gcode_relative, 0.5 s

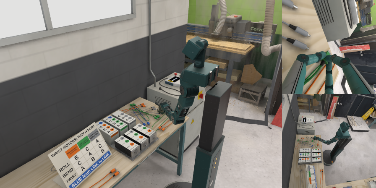R 472 -385 68, 5 -86 -51, -78 -35 52, 11, tips 0 -19 152, -2 -1 149, -18 10 152. Base. Camera -479 1188 1252, 56 -68 -48, -78 -62 -2

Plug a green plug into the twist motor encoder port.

G91 G1 X1.9 Y26.3 Z5.8 A-6.9 B10.2 C11.6 S0.0
